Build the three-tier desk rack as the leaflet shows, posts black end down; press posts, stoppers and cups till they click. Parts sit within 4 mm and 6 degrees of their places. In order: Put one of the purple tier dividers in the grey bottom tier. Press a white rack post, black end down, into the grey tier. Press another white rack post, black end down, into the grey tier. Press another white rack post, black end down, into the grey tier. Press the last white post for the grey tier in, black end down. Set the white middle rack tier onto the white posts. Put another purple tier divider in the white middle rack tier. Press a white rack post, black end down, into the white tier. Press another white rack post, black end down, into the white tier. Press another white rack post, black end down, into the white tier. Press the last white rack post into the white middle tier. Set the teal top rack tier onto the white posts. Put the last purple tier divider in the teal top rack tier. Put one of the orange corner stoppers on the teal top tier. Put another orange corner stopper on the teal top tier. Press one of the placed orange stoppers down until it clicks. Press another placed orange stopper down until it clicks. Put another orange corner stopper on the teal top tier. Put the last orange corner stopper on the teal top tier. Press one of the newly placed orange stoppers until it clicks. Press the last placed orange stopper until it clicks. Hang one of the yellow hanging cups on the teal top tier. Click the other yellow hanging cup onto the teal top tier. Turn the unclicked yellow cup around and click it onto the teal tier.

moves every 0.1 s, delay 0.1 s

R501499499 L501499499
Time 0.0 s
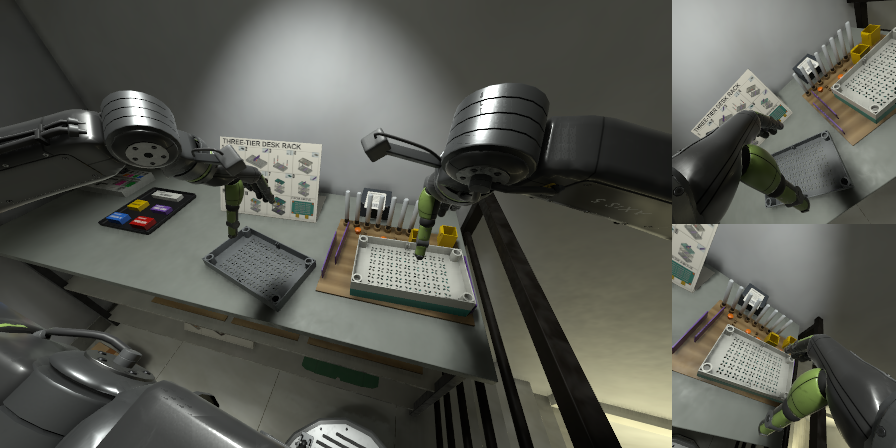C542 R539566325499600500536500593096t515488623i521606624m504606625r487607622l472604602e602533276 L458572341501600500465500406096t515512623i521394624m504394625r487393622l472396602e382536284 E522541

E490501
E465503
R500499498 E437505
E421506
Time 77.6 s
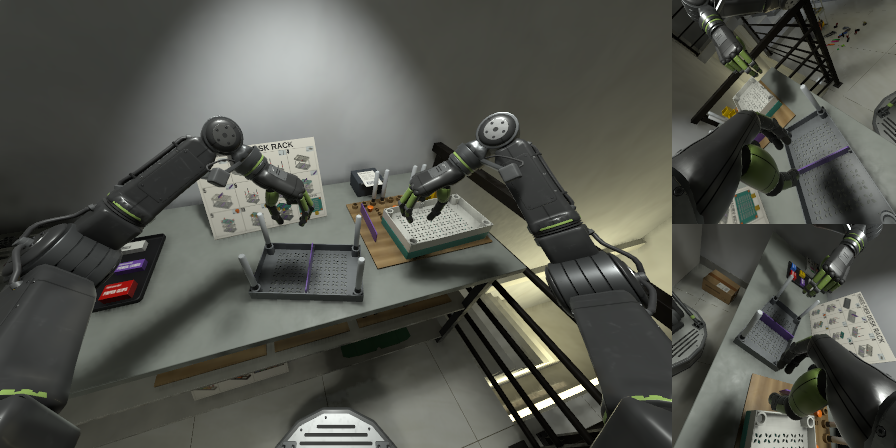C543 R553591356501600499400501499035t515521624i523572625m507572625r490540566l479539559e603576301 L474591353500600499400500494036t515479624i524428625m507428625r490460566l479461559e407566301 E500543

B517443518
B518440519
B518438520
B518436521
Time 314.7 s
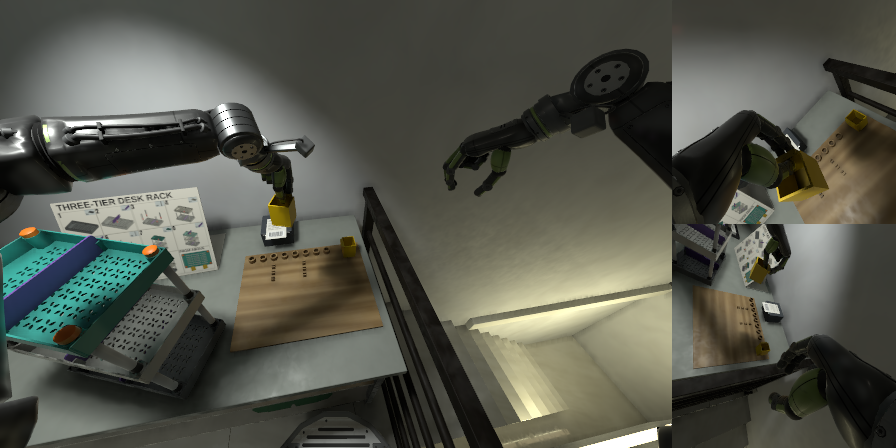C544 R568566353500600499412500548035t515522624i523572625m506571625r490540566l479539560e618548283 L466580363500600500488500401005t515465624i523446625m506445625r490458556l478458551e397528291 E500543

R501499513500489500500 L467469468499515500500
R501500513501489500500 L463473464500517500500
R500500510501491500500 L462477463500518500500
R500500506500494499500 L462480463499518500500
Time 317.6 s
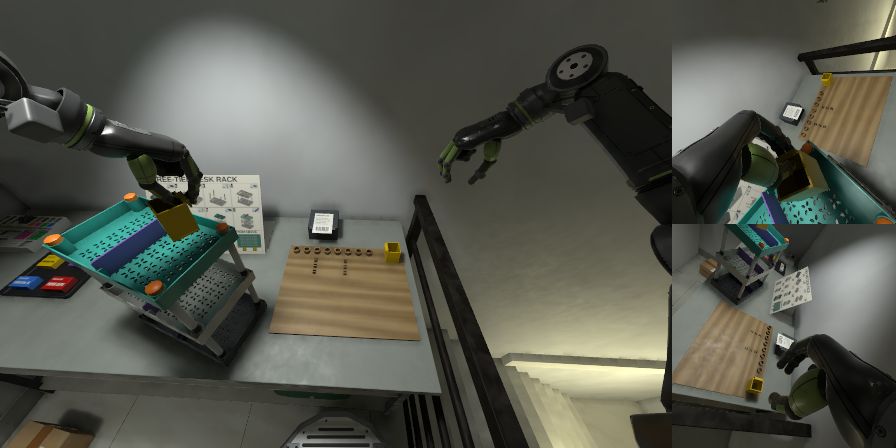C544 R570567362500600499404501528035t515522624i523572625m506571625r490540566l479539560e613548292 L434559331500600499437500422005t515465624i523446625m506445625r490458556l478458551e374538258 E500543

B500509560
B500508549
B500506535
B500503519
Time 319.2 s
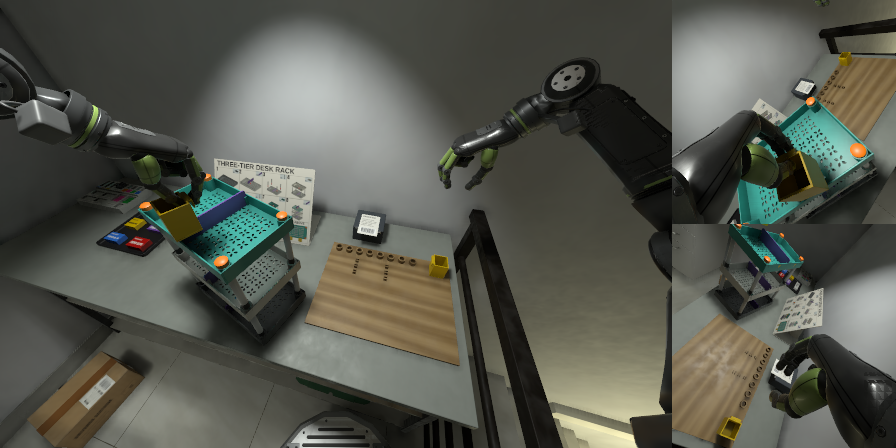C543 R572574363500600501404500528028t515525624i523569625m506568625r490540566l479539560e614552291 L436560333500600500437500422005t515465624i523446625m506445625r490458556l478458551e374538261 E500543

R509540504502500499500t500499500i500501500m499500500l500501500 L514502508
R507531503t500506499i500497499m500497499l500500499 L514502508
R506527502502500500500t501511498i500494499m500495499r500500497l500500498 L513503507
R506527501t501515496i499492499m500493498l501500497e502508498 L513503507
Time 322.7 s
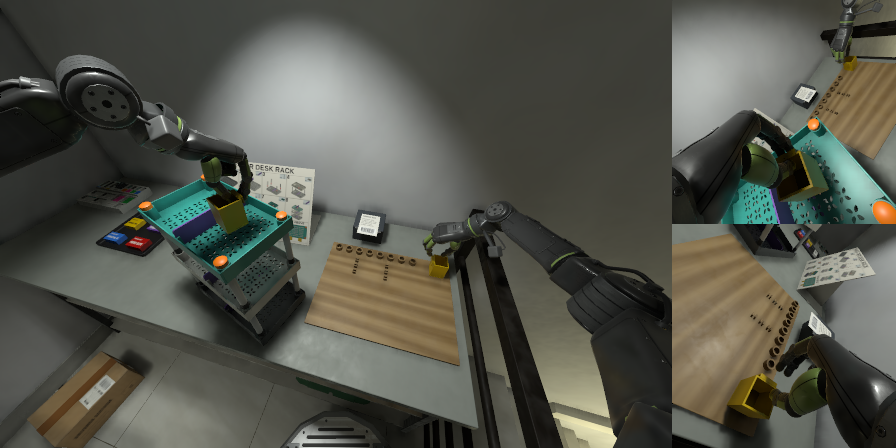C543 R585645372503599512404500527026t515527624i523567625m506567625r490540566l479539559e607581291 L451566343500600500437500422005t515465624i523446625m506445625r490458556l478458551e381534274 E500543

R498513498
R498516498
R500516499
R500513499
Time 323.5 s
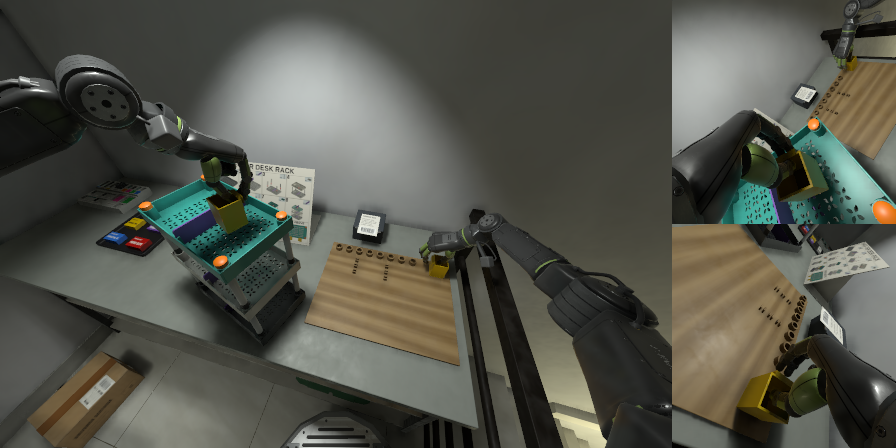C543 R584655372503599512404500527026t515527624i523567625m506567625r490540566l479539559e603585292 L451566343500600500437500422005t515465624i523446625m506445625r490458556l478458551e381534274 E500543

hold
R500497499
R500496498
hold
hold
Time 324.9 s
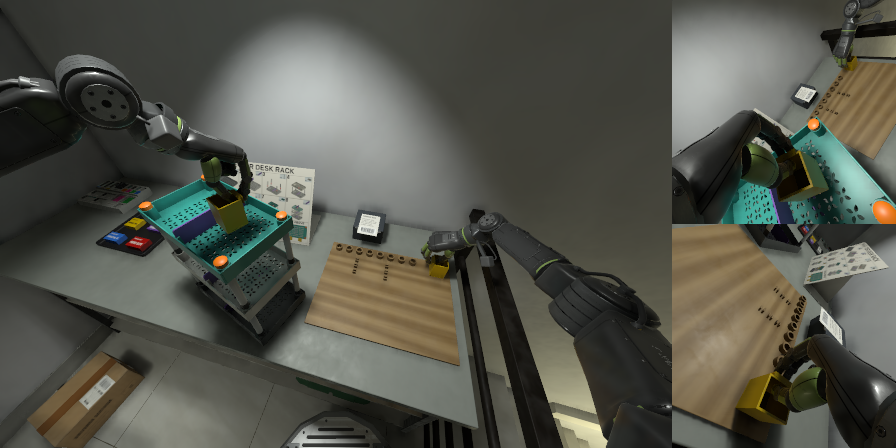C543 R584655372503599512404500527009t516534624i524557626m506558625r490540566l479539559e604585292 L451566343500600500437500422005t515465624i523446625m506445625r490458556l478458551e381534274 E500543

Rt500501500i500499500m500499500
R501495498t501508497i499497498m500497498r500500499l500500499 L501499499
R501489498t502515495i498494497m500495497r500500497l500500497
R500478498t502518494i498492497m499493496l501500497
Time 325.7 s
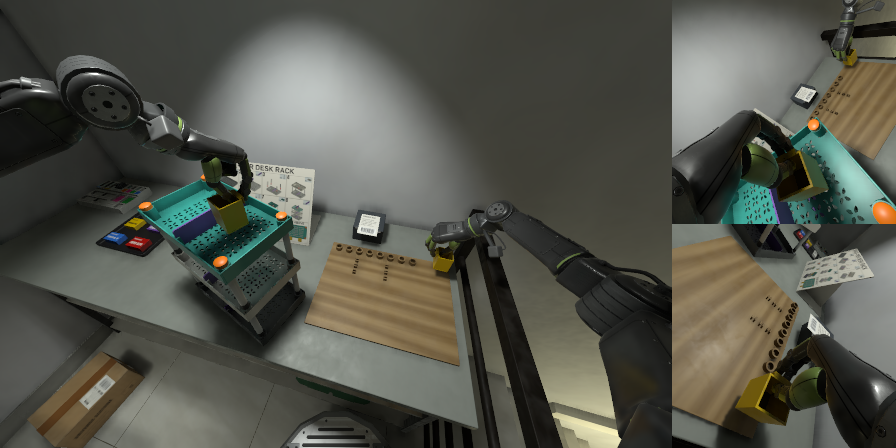C543 R583639371504599512404500529005t515536624i523556625m506556625r490540561l479540555e613576287 L452566343500600500438500422005t515465624i523446625m506445625r490458556l478458551e381534274 E500543

R487451485500513500500i499491497r500500497l500500498 L510496495500492499500e504491502
R488460484500512501500 L512495493500491500500
R489469488500510501500r500501498l500501498 L514495492500490500500
R490474490500509500500 L514496493500490500500
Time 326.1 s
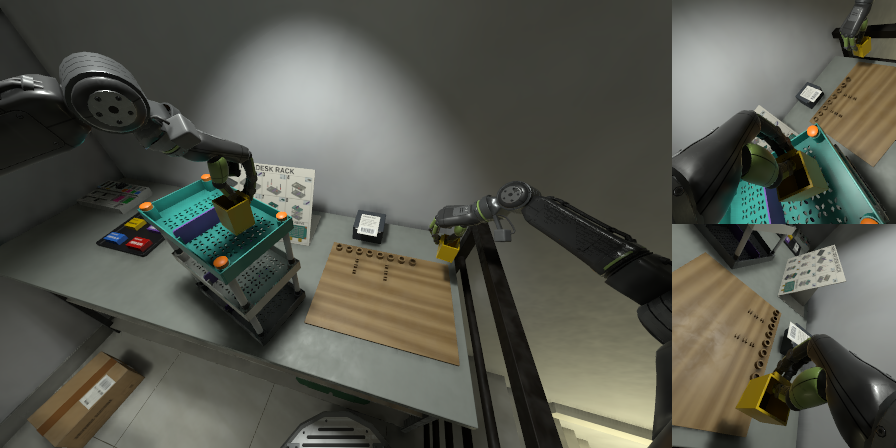C543 R579620366506599512411500545005t515536624i524555626m506556625r491540558l479540553e621569280 L456565341501600500448501415005t515465624i523446625m506445625r490458556l478458551e383530275 E500543

R490474490499509500500 L514495494501490500500
R491473489499509501500r499501499l500501499 L514495493501490500500
R490473488500509501500e506487494 L514496492500490499500
R490474489500509500500 L514496492500490499500
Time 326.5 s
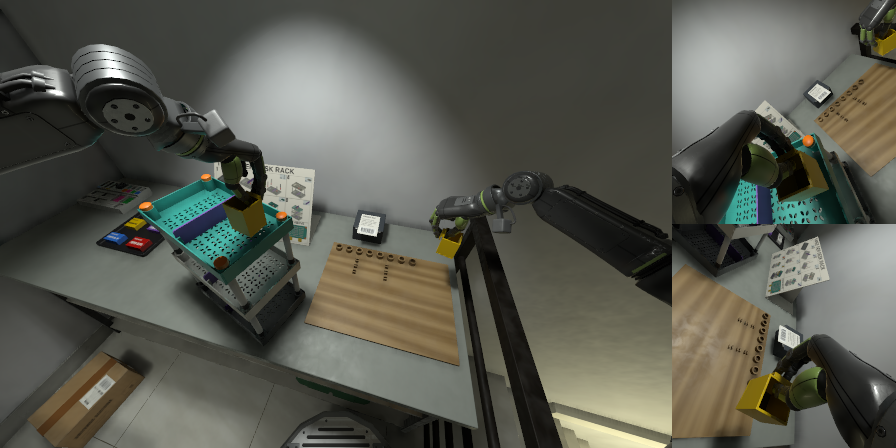C543 R574609362507599510418500557005t515536624i524555626m506556625r490541557l478541552e624564276 L462563339501600501462502408005t515465624i523446625m506445625r490458556l478458551e387526278 E500543

R491474490500509500500r500501499 L513496492500489500500
R491474490500508500500 L513496492500489500500
R491473489500508500500 L513497492500490500500
R491473489500509500500 L514497493501490499500
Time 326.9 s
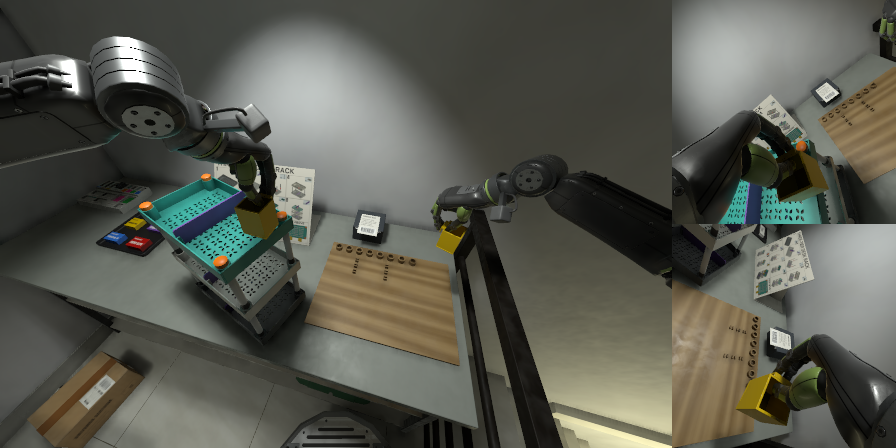C543 R570598357508599510426500567005t515536624i524555626m506556625r490542556l478542551e626559275 L468562336502600501477502403005t515465624i523446625m506445625r490458556l478458551e392521281 E500543

R491473488500510500500 L514497493501489499500e515485507
R487468484499513500500 L513498492500489500500
R483463480499516500500 L513498492500490500500
R480467479500518500500 L513498492500490500500
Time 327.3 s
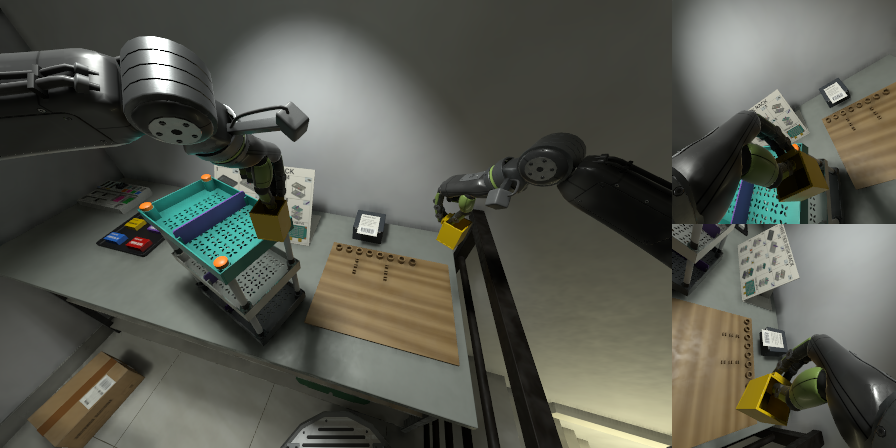C543 R565585352510599507439500579005t515536624i524555626m506556625r490542556l478542551e626555275 L474561333502600502493503400005t515465624i523446625m506445625r490458556l478458551e398515284 E500543

R480473479500518500500 L512498493500491499500
R480476478500518500500 L509498495500493499500
R481476478500519500500 L506498496500496500500
R481475479500519500500 L502498497500498500500
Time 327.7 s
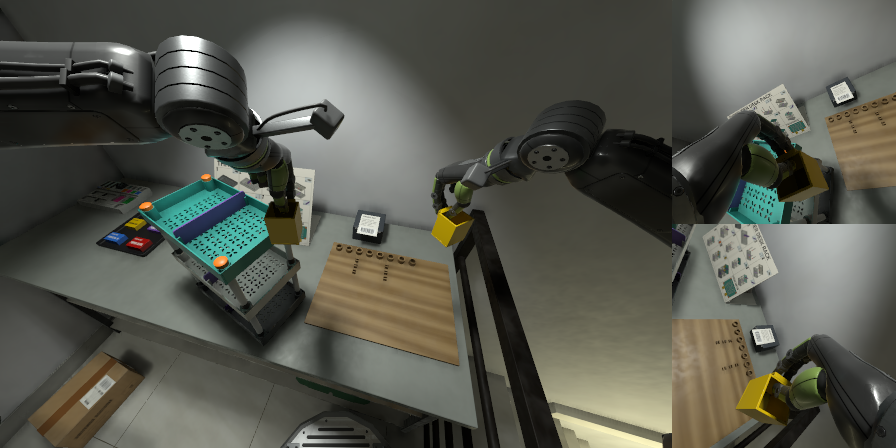C543 R557574343512599505463500593005t515536624i524555626m506556625r490542556l478542551e622549280 L478561331503600503505503400005t515465624i523446625m506445625r490458556l478458551e404512286 E500543

R480475480499518500500e484479520
R480477481499517500500
R482480482500516500500 L500499499
R487485485500512500500
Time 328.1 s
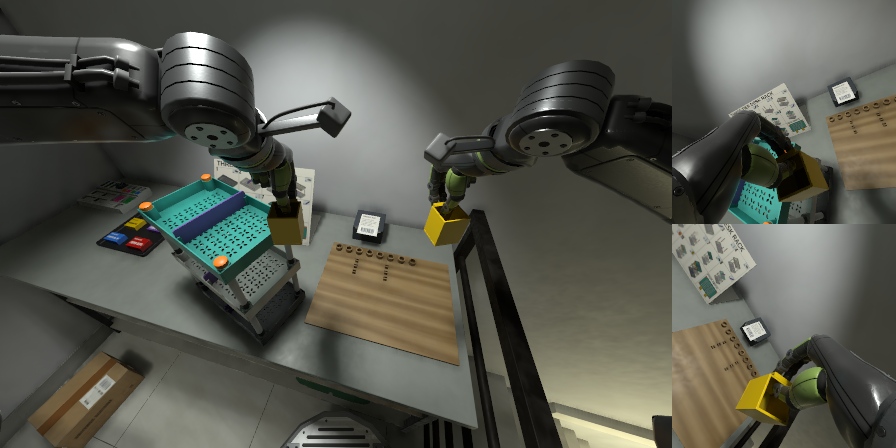C543 R549564334512599502489500599005t515536624i524555626m506556625r490542556l478542551e615540288 L479560331503600503506503400005t515465624i523446625m506445625r490458556l478458551e404512286 E500543

R492490490499508500500e490485507
R497495495499504500500
hold
R500499498500500500500
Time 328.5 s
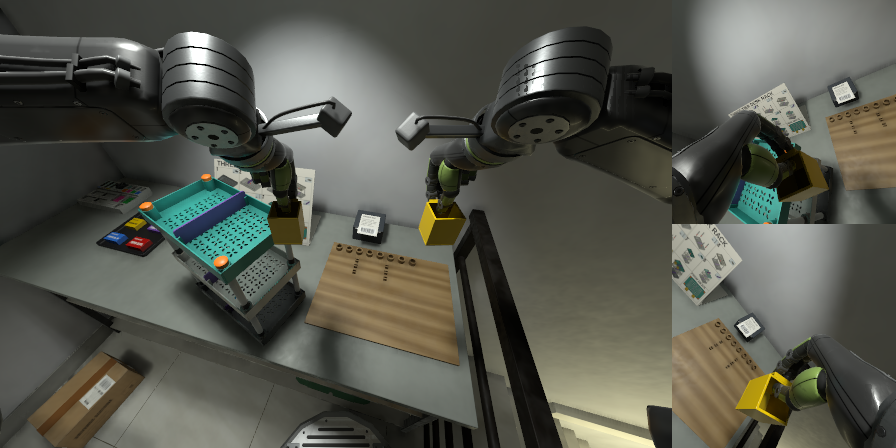C543 R546560331512599500499500600005t515536624i524555626m506556625r490542556l478542551e612536290 L479561331503600503506503400005t515465624i523446625m506445625r490458556l478458551e404512286 E500543

hold
R500499499t502517494i497490496m500493497r500501499
B499503498
B498509494
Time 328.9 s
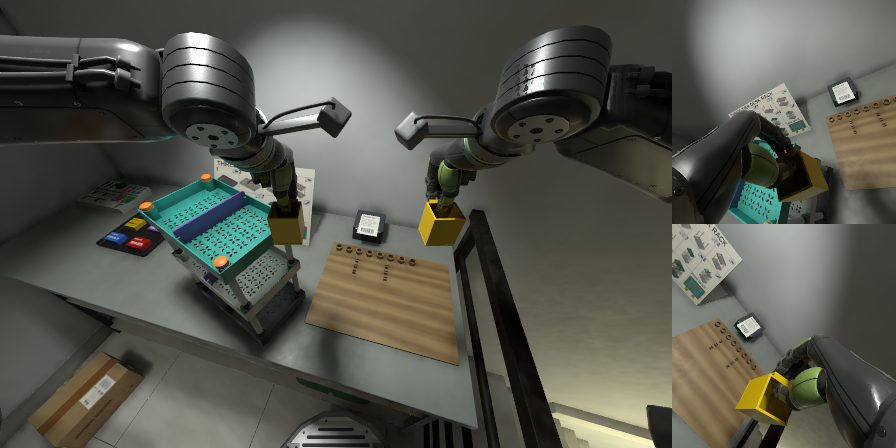C543 R546560331512599500499500600005t515536624i523555626m506556625r490542556l478542551e612536290 L479561331503600503506503400005t515465624i523446625m506445625r490458556l478458551e404512286 E500543

B497516490
B496523486
B494530483
B493536479
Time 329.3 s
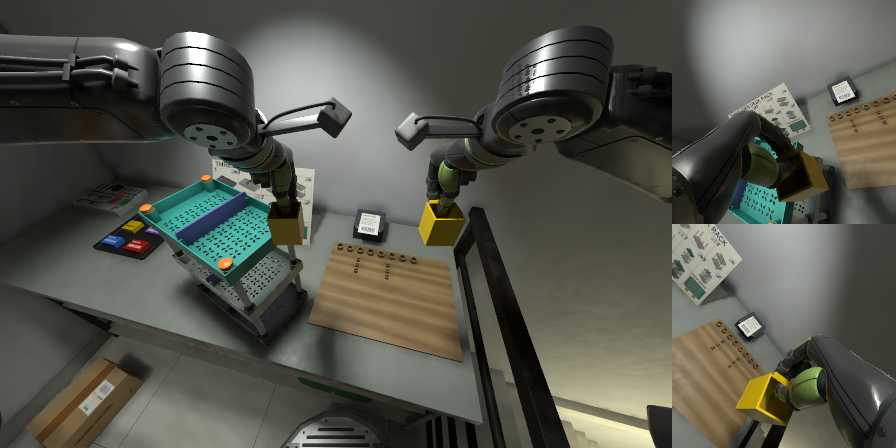C544 R546560330512599500499500600005t515536624i523555626m507556625r490543556l478542551e611536287 L479561330503600503506502400005t515465624i523446625m506445625r490458556l478458551e403511285 E500543

B493540476
B492545473
L498501503500500500500 B492550470
B491555467
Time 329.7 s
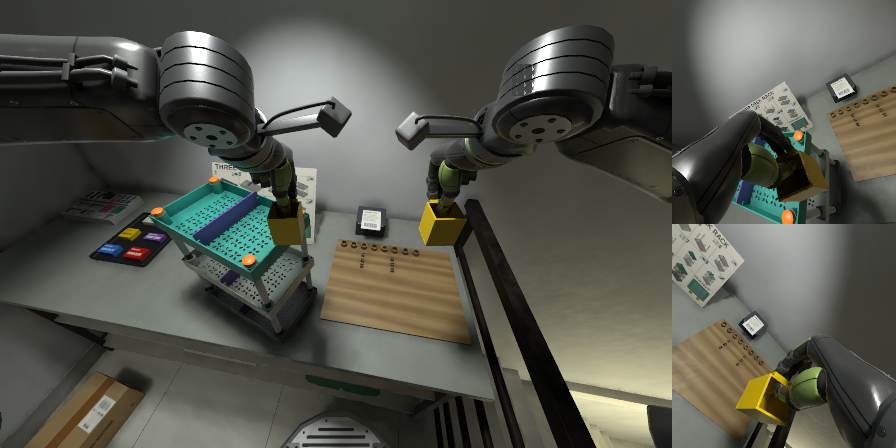C543 R546560331512599500499500600005t515536624i523555626m507556625r490543556l478542551e608536289 L479560331502600503506503400005t515465624i523446625m506445625r490458556l478458551e401512288 E500543

R496499500 B491559465
B490562463
B489563462
B489565461
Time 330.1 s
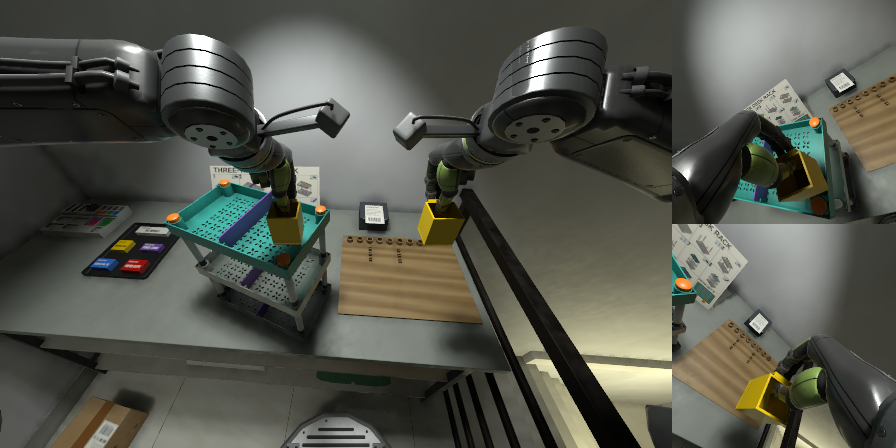C543 R546560331512599500499500600005t515536624i523555626m507556625r490543556l478542551e609536288 L479561331503600503506503400005t515465624i523446625m506445625r490458556l478458551e401512287 E500543

B489566460
B489567459
B489566460
B490565461
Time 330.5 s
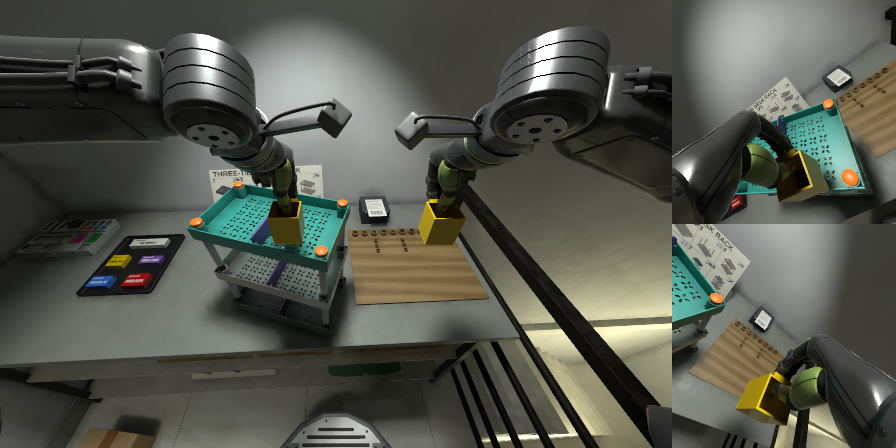C543 R546560332512599500499500600005t515536624i523555626m507556625r490543556l478542551e609536288 L479561331503600503506503400005t515465624i523446625m506445625r490458556l478458551e401512288 E500543

B490563462
B490561463
B490558465
L501499499 B491554468
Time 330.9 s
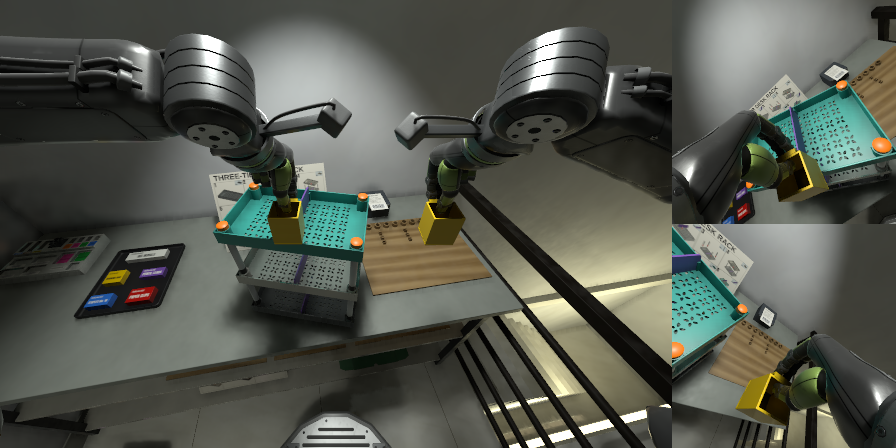C543 R546560332512599500499500600005t515536624i523555626m507556625r490543556l478542551e610536288 L479561331503600503506503400005t515465624i523446625m506445625r490458556l478458551e402512287 E500543

B491550470
B492545473
B493540476
B494534479
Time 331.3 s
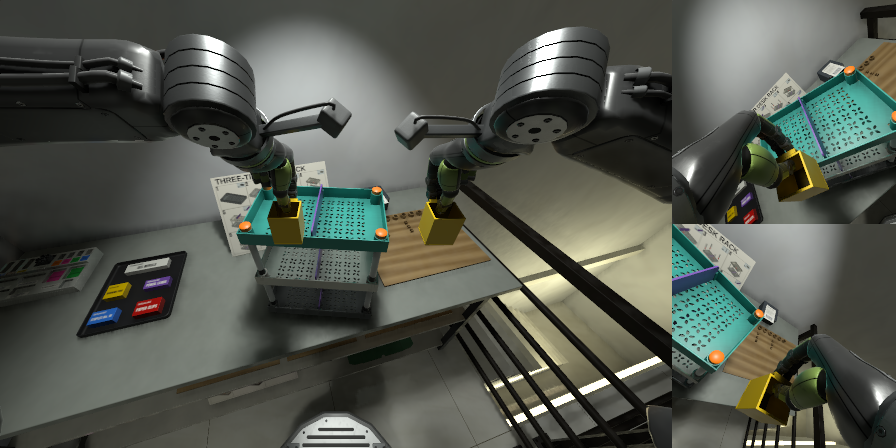C543 R546560332513599500499500600005t515536624i523555626m507556625r490543556l478542551e611536289 L479561331503600503506503400005t515465624i523446625m506445625r490458556l478458551e403512287 E500543

B495528483
B496522487
B497515491
B498509494
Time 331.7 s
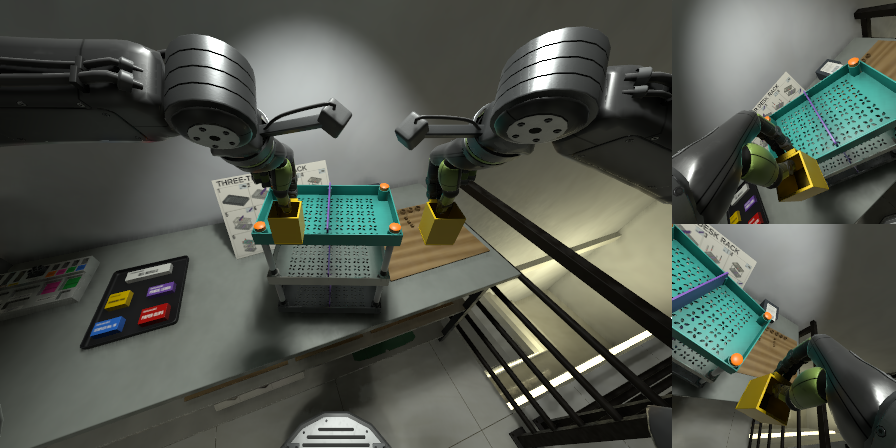C543 R546560331513599500499500600005t515536624i523555626m507556625r490543556l478542551e612536290 L479561331503600503506503400005t515465624i523446625m506445625r490458556l478458551e405512287 E500543

hold
hold
hold
hold
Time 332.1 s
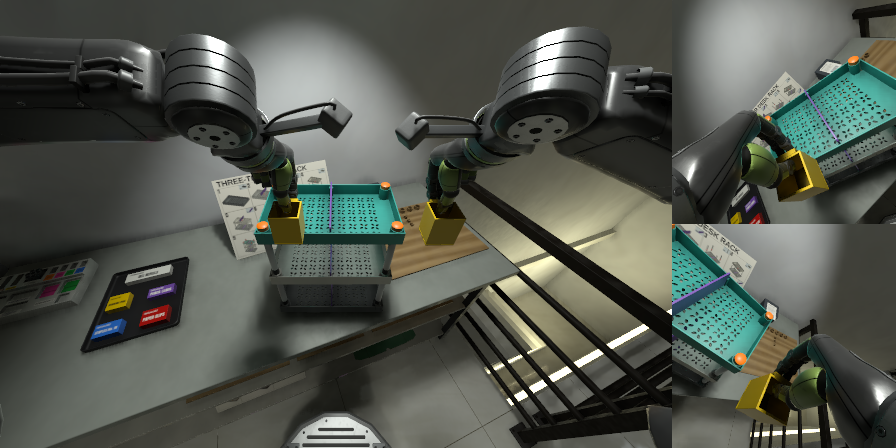C543 R546560331512599500499500600005t515536624i523555626m507556625r490543556l478542551e612536290 L479561331503600503506503400005t515465624i523446625m506445625r490458556l478458551e404512287 E500543

hold
hold
L499504499
L500511499
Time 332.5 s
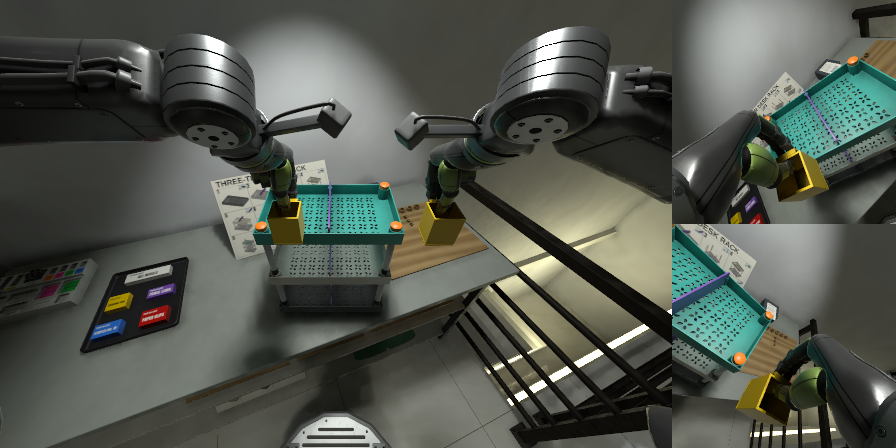C543 R546560331512599500499500600005t515536624i523555626m507556625r490543556l478542551e612536290 L479561331503600503506503400005t515465624i523446625m506445625r490458556l478458551e404512287 E500543

L500519500
L500525500
L500527501
L500525501t503485495i499508497r500499500
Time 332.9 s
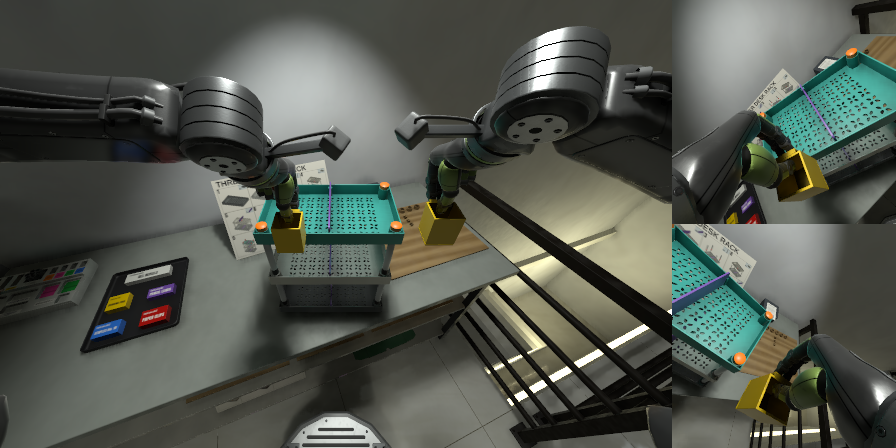C543 R546560331512599500499500600005t515536624i523555626m507556625r490543556l478542551e612536290 L479570332503600503506503400005t515465624i523446625m506445625r490458556l478458551e404516290 E500543

L500517501
L499511500
hold
hold
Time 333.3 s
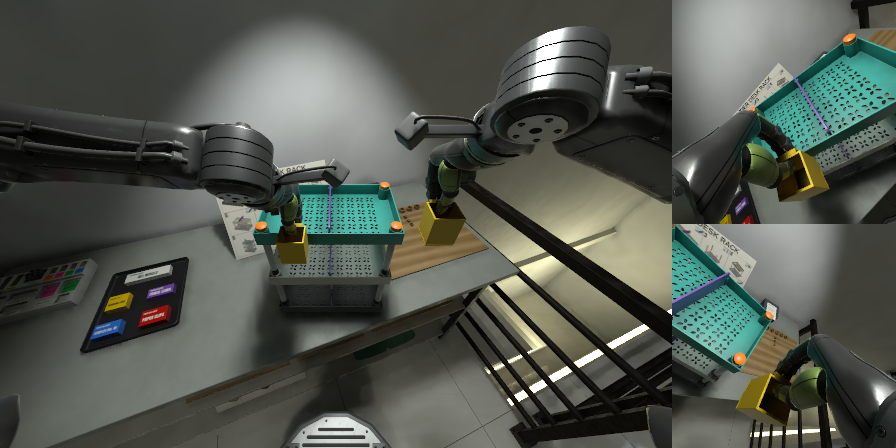C543 R546560331512599500499500600005t515536624i523555626m507556625r490543556l478542551e612536290 L479578332503600503506503400005t515465624i524446625m506445625r490457556l478458551e404519292 E500543

hold
L500499499
L500499500e501497499
L498500503
L497501506499500500500
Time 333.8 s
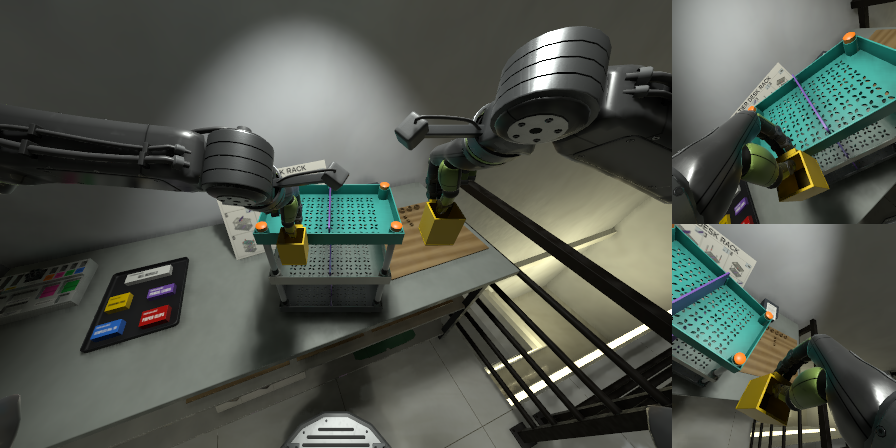C543 R546560331512599500499500600005t515536624i523555626m507556625r490543556l478542551e612536290 L479577333503600503506503400005t515465624i524446625m506445625r490457556l478458551e404518291 E500543

Ri499491497 L497503506
L498503504
L499502502
L500502501
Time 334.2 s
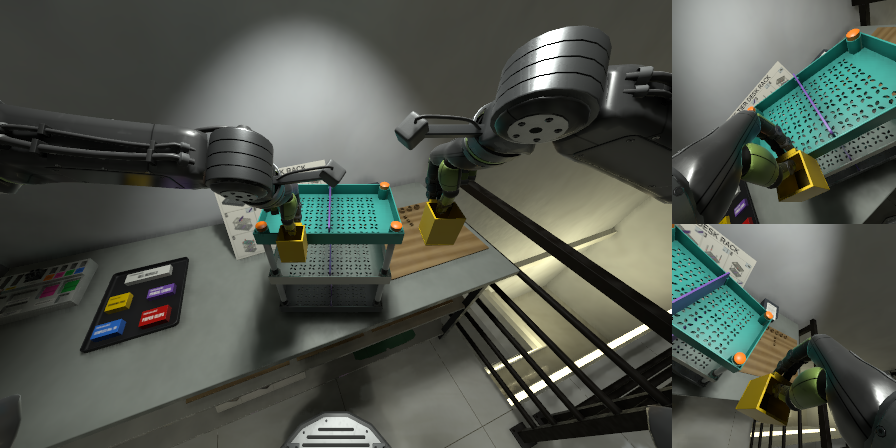C543 R546560331512599500499500600005t515536624i524555626m507556625r490543556l478542551e612536290 L478579335503600502506502400005t515465624i524446625m506445625r490457556l478458551e404520292 E500543

L500504501
L500505500
L500505498
L500505497
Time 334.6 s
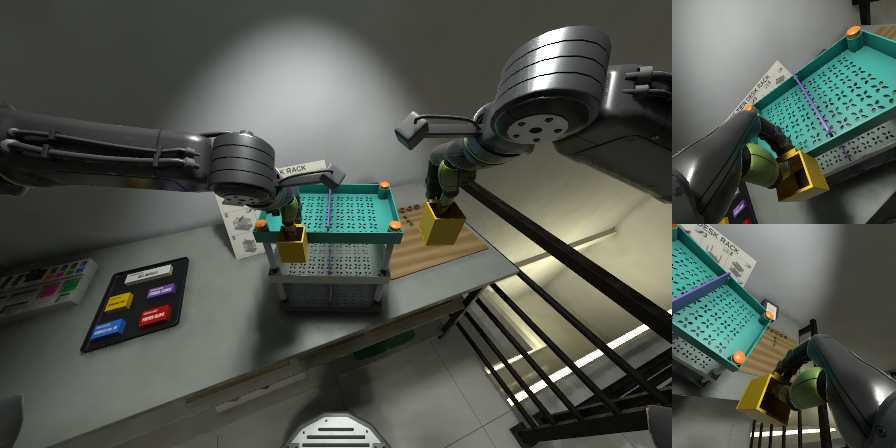C543 R546560331512599500499500600005t515536624i524555626m507556625r490543556l478542551e612536290 L478581336503600502506502400005t515465624i524446625m506445625r490457556l478458551e404521293 E500543

hold
hold
hold
hold
hold
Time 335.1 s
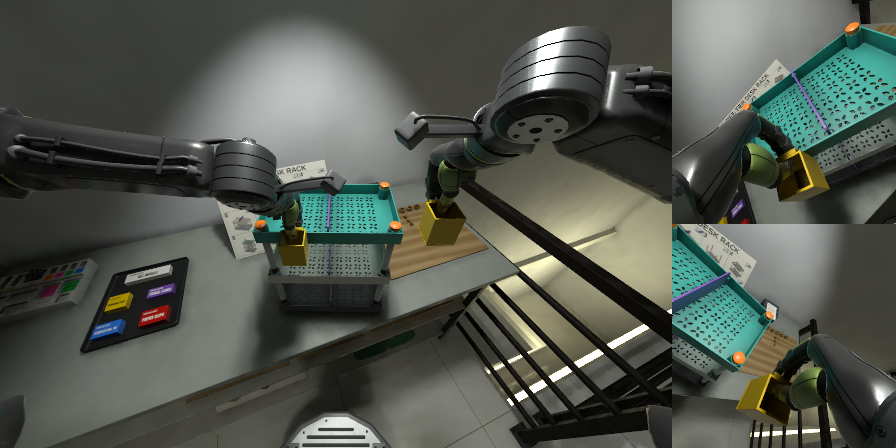C543 R546560331512599500499500600005t515536624i524555626m507556625r490543556l478542551e612536290 L478582335503600502506502400005t515465624i524446625m506445625r490457556l478458551e404521293 E500543

L499499499
hold
L499499498
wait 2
L499500500
L499502500
L499504500
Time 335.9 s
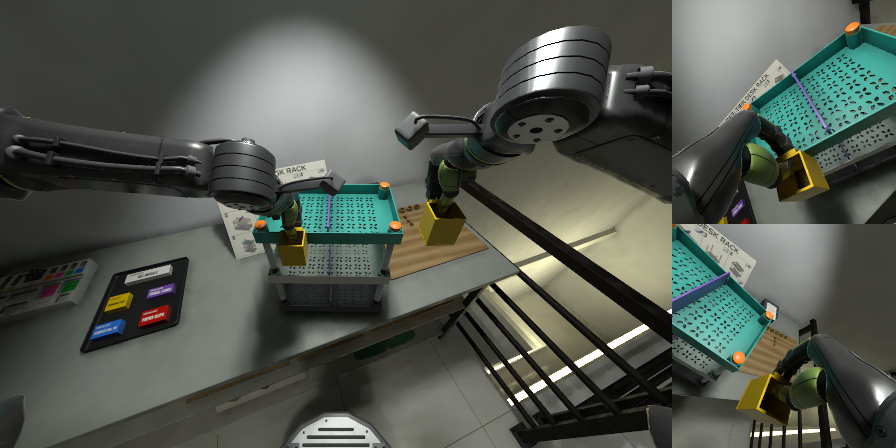C543 R546560331512599500499500600005t515536624i524555626m507556625r490543556l478542551e612536290 L478582336503600502506502400005t515465624i524446625m506445625r490457556l478458551e404522293 E500543

L500504499
L500505499
L499505499
L499504499
